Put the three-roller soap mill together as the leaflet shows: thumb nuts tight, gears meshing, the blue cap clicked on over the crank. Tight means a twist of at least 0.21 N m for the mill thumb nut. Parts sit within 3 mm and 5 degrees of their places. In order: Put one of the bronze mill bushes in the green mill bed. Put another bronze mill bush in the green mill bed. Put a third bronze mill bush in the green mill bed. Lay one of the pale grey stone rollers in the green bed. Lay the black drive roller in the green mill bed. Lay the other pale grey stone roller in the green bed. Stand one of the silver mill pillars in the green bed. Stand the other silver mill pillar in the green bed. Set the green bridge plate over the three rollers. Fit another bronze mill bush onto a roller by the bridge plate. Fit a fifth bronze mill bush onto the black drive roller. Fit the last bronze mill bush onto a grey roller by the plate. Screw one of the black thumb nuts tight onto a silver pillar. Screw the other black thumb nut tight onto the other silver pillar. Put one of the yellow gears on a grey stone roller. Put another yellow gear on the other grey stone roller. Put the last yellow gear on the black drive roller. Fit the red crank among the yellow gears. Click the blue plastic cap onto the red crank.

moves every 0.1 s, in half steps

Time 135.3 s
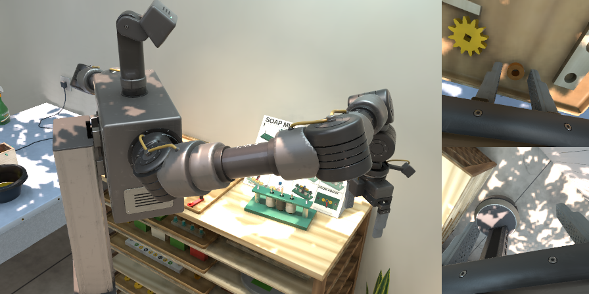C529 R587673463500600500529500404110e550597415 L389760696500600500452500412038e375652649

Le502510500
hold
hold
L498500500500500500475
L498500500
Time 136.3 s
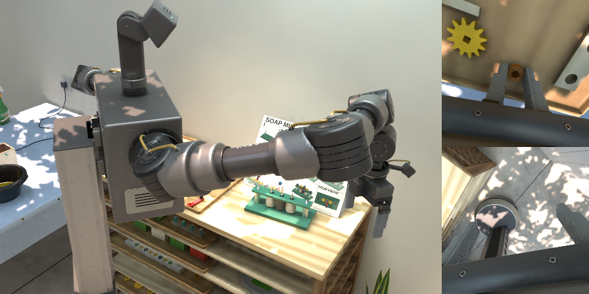C529 R587673463500600500529500404110e550597415 L389760696500600500452500412022e375653649

hold
hold
hold
L500486500
L504472498
L521464485
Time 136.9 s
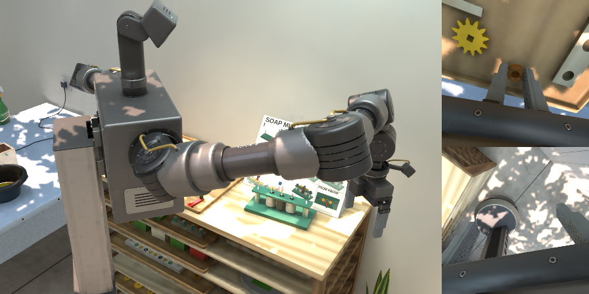C529 R587673463500600500529500404110e550597415 L390757695500600500452500412022e374651649

L544462470
L569462454
L587464445
L595470443e500500500
L599474445e512506509
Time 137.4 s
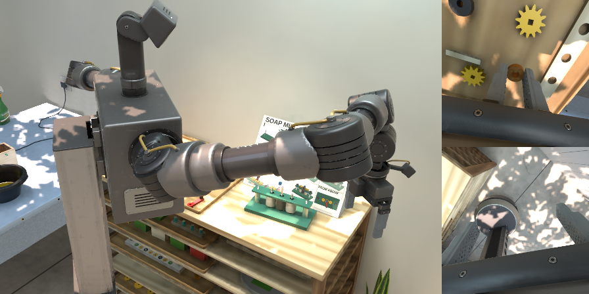C529 R587673463500600500529500404110e550597415 L410748683500600501452501412022e371647647

L601476446
L601478446
L597478443e552478541
L597478441e565462550
L598478439e581454555
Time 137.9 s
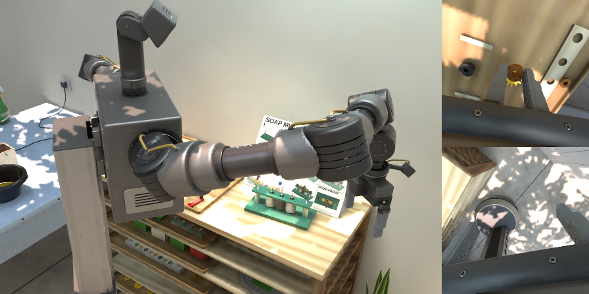C529 R587673463500600500529500404110e550597415 L435742668500600501452500412022e382644655

L602478438e593456555
L604480440e607462554
L602488440
L600490437
L600484439
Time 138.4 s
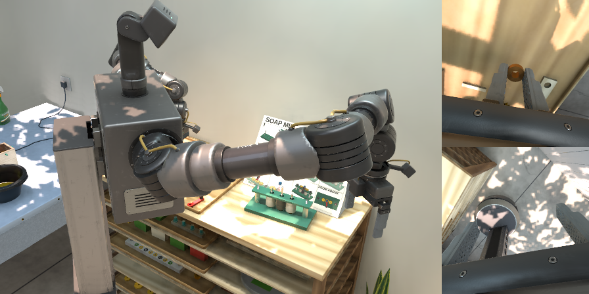C529 R587673463500600500529500404110e550597415 L461738653500600500452500412022e409636668

L598482439
L600480439
L598480439
L600478439
L597482441e629488485
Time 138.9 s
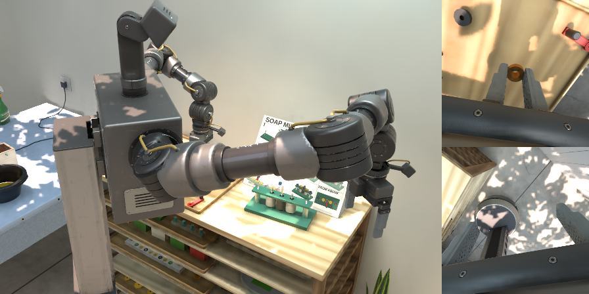C529 R587673463500600500529500404110e550597415 L486733637500600500452500412022e440636670

L601484442
L601484442
L604482440
L602482440e613486456
L599484441e607478448
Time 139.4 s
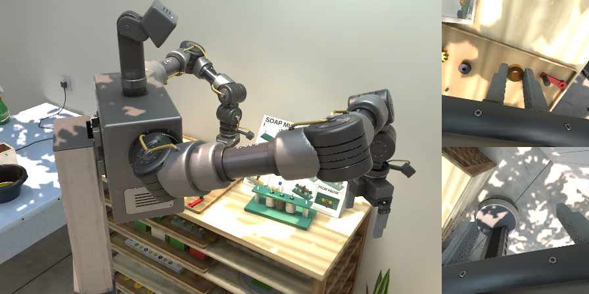C529 R587673463500600500529500404110e550597415 L512729622500600500452500412022e472633661

L597484441e599478445
L595482441
L593486443
L595490443
L599490441
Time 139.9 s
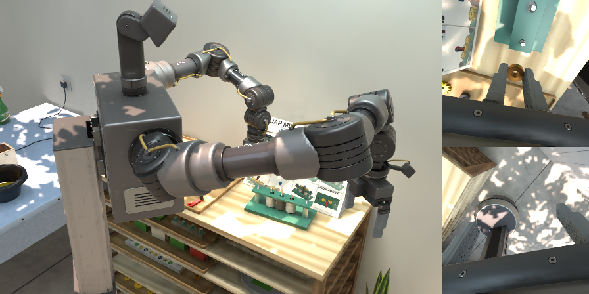C529 R587673463500600500529500404110e550597415 L537726607499600500452500412022e495630646

L604488438
L602488436
L598492437e567498410
L589498443e559502409
L583502451e551504409
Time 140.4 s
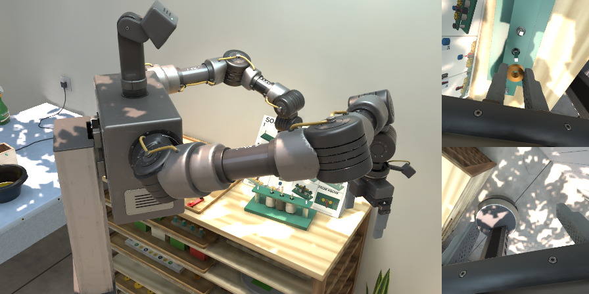C529 R587673463500600500529500404110e550597415 L562724591499600500452499412022e513630623

L558514465
L535526480
L516526493
L504518500
L498510504
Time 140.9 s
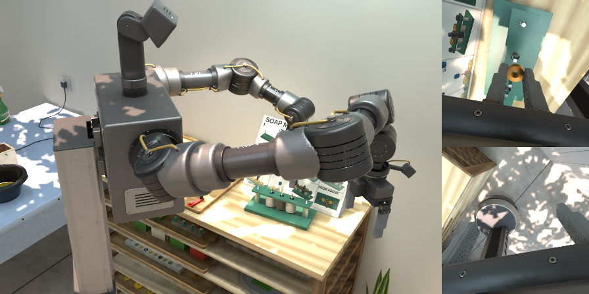C529 R587673463500600500529500404110e550597415 L569729588500600500452500412022e519634612

hold
hold
hold
hold
L500504502
L500508502
